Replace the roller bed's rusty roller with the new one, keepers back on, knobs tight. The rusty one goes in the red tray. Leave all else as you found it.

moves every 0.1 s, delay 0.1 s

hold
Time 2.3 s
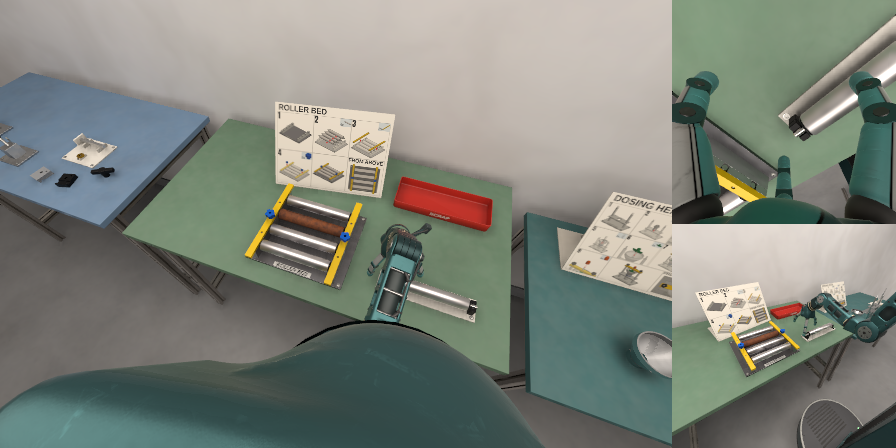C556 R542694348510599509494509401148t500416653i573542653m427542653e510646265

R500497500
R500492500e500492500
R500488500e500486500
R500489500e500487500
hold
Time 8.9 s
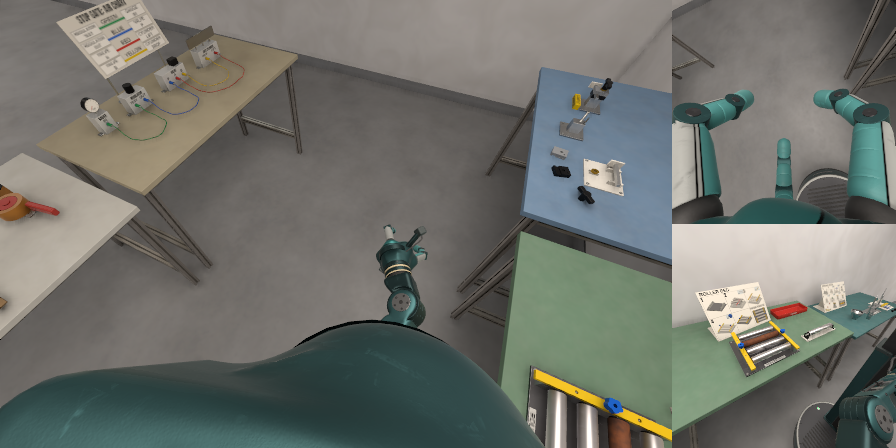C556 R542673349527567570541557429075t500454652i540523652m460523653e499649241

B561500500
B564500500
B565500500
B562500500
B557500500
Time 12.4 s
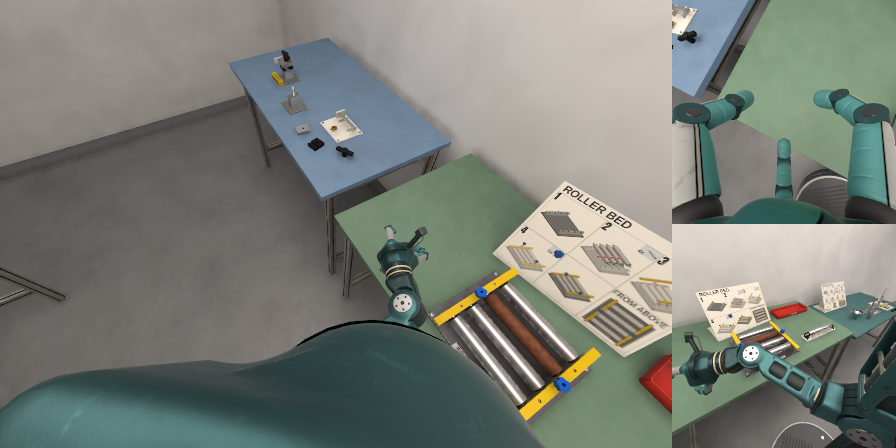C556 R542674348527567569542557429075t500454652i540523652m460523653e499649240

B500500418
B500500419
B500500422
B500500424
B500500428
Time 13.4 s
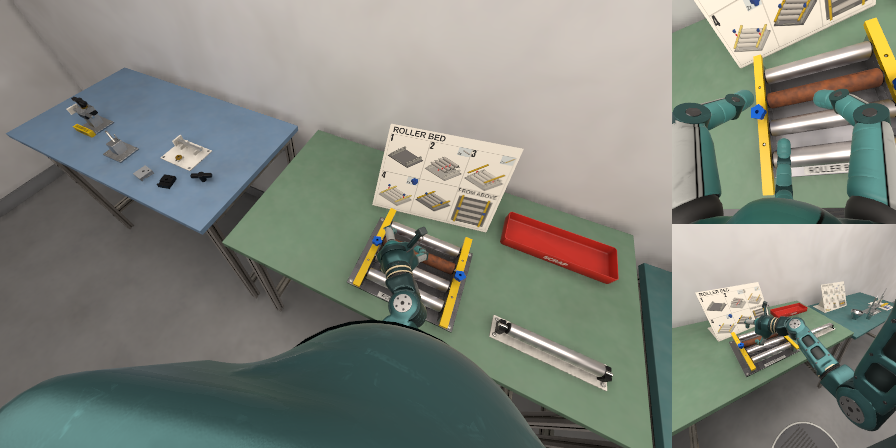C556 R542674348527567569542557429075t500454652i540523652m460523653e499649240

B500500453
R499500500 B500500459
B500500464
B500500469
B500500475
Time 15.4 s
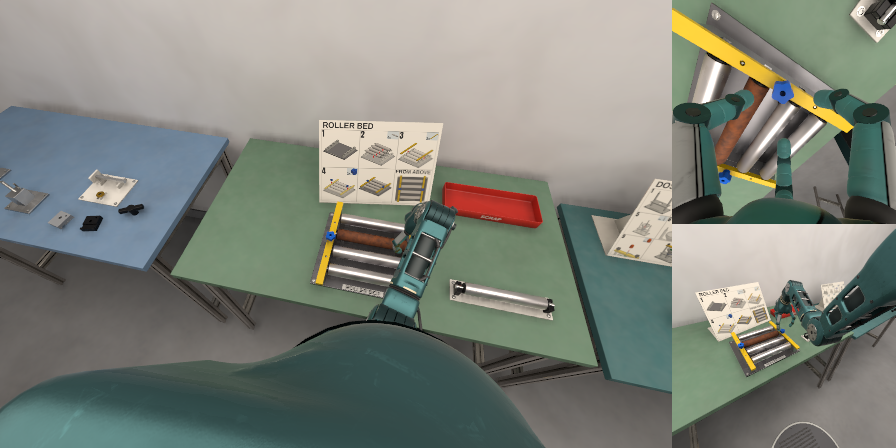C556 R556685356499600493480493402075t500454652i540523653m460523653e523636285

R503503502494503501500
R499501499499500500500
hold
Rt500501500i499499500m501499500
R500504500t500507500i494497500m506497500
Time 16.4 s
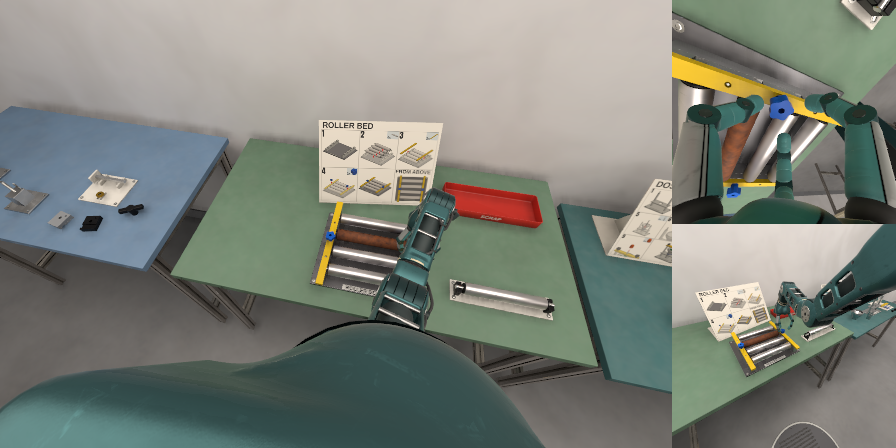C556 R558692358494598480473479406051t500467652i529517653m470517653e527629294

R499508500501499500500t500512500i489494500m511494500
R500503500t500506498i492495497m508495497
R500501499500495500500t500516492i479488488m520488488
R500501499500489500500t500527482i465480472m533481473
R499501499500474499500t500530482i464479471m535480472
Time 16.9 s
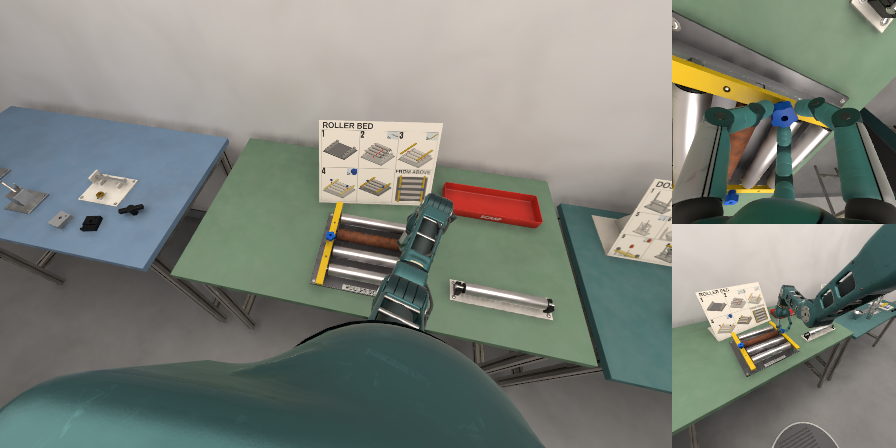C556 R558695358495598480476480405027t500478652i519511652m481511652e527629294

R498500499499455499500t500531480i462478467m538478468
R498499498499444500500t500531480i461477466m538478467
R499499498499441500500
R499499497500440500500
R500499497500440500500
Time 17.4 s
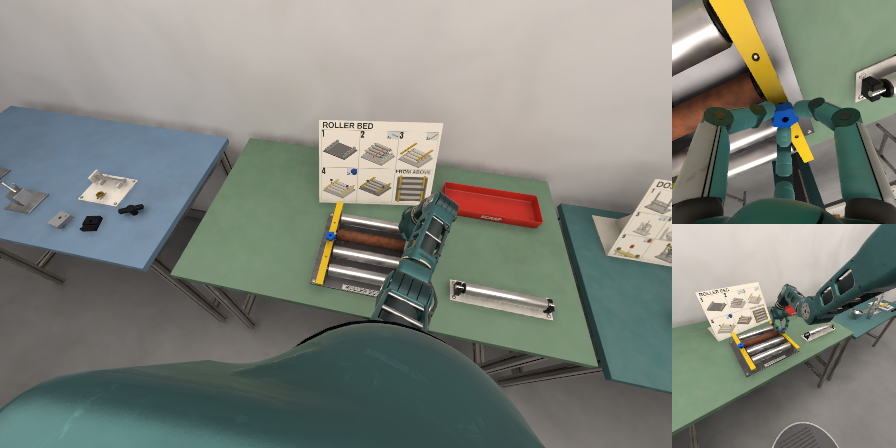C556 R558696358512598483552479417024t500480650i518511651m482510651e529627295

R500499497499441500500
R501499498498441500500
R501499498499441500500
R501499498499441500500
R502499498499441499500
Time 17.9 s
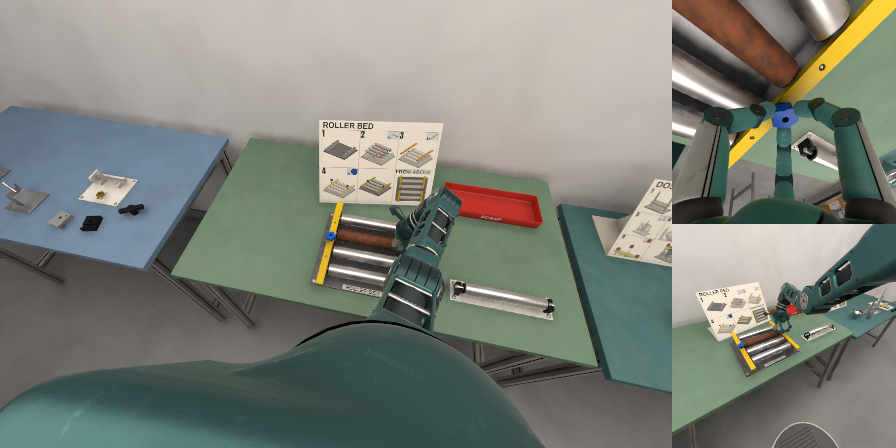C556 R558696357521598504597479511024t500481650i518511651m482510651e532622300

R502499499499441499500
R502499499499441499500
R502499500499441499500
R502500500500441499500
R502500501500441499500
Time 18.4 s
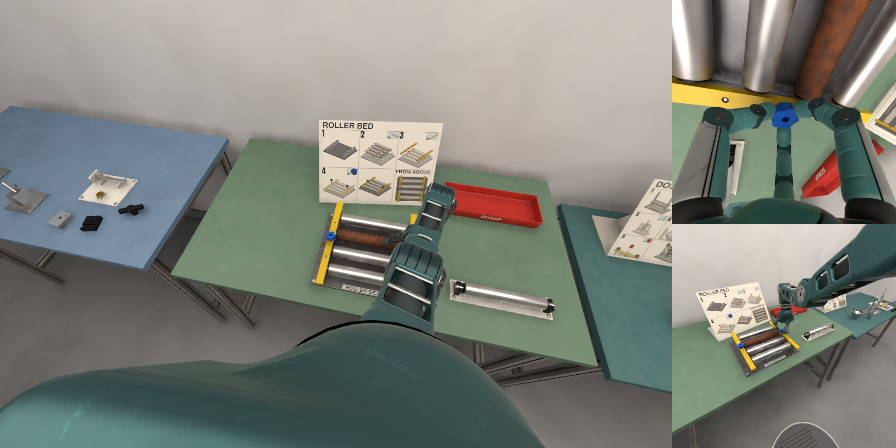C556 R558696357506598520532479592024t500481650i519511651m482510651e532617305

R501499501500441498500
R501500501500441499500
R500500502500441499500
R499500502501441499500t500529482i460478465m539479467
R499500502501441499500
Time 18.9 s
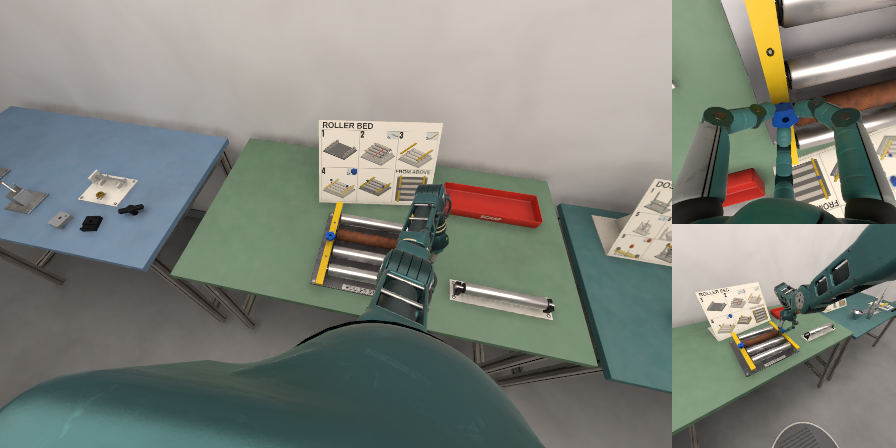C556 R558695357485598515431479569024t500481650i518511651m482510651e528622302

R499500502500441499500
R498500502500441500500
R498500501501441500500
R497500501501441500500
R497500500501442501500
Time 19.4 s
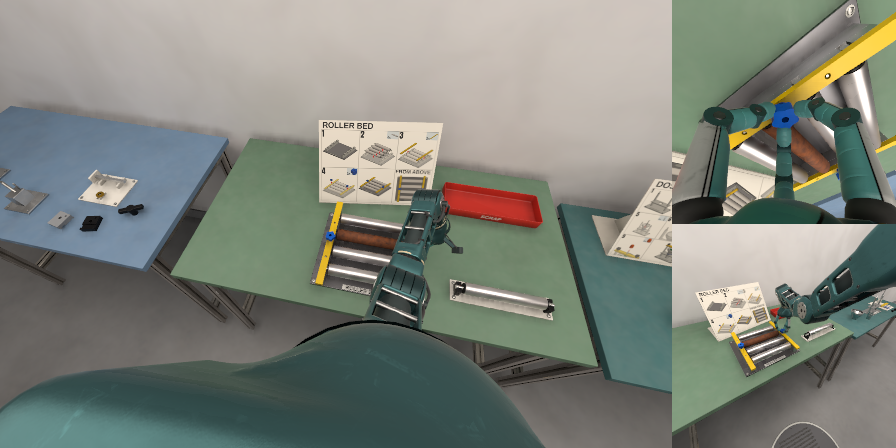C556 R558695357481598493407480468024t500481650i518511651m482510651e525628296

R498500500501459501500
R499500499501483500500
R499500499501497501500
R500500499t500526485i463480470m536481472
R500500499500500501500t500529482i461478466m538479468
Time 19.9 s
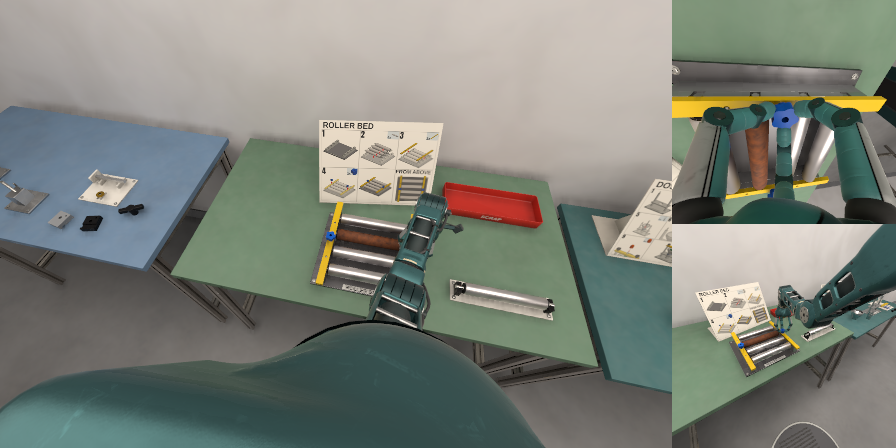C556 R558695358489598484441480422024t500481650i518511651m482510651e526630294

Rt500526484i463480469m536481471
Rt500526485i464480471m535481473
Rt500512495i482490490m518491491
R500500499500501501500t500499500i500500501m500500501
R500500499500504501500i501500500m499500500
R500500499500509500500t500499500i501501500m499501500
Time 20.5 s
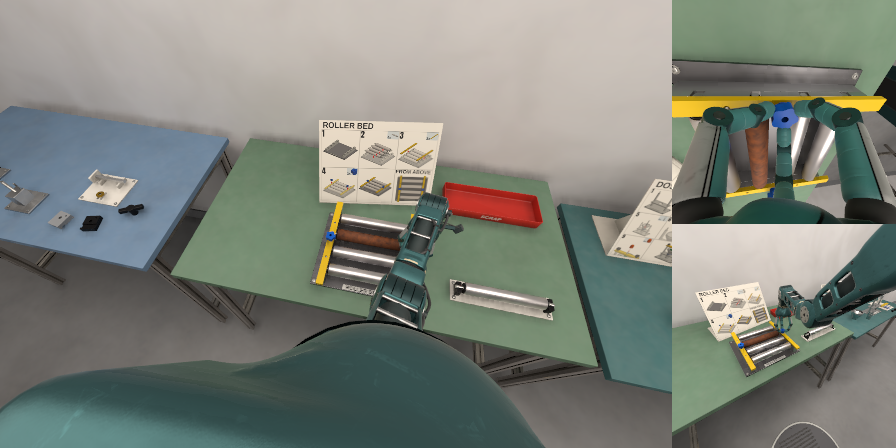C556 R558695358488598484441480422026t500479651i519511652m481511652e526629294

R500500498500525500500t500499499i501501499m499501499
R500500498500545501500t500497499i503502499m498501499
R500499498500556501500t500491500i507504500m493504500
R500498499500559500500t500490501i507504501m493504501
R500498500500559500500t500493502
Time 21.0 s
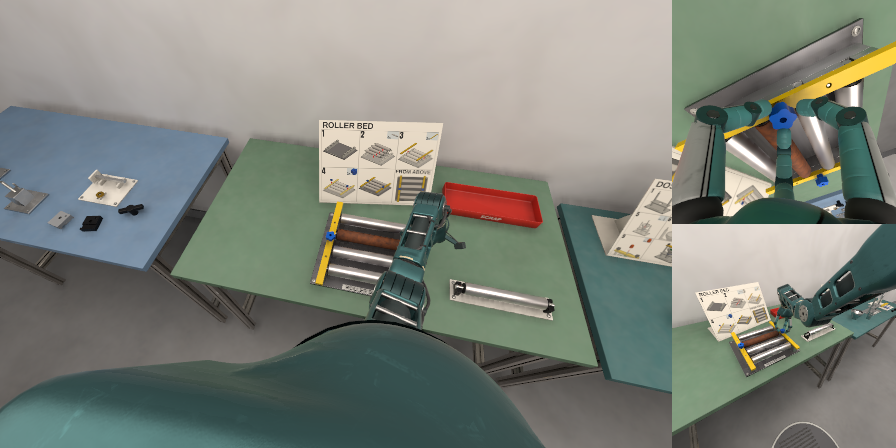C556 R558695357480598494407479470035t500474650i523513651m477513651e526629295

R500499500500559500500
R499500499499559500500
R499499500499559501500t500501500
R499499500500559501500
R499500499500559500500
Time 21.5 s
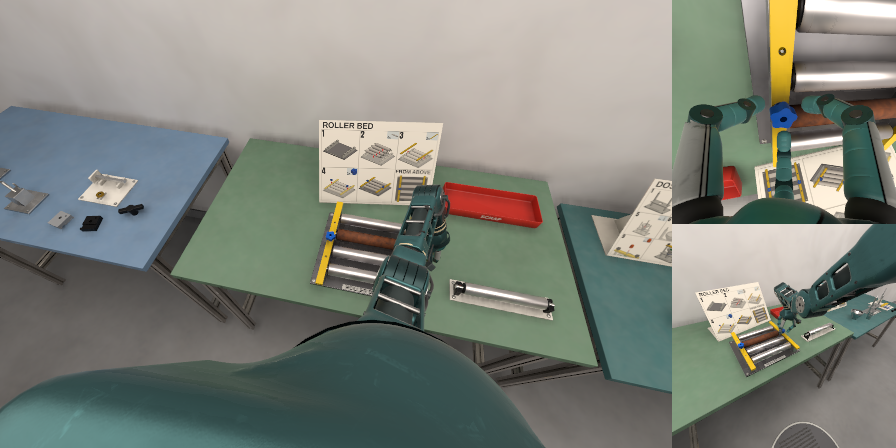C556 R558695357486598516433479571048t500467652i528516652m472516652e527623301

R499500499500559500500
R499499500500559501500
R500499500500559501500
R500500501500558501500
R499500501501559501500
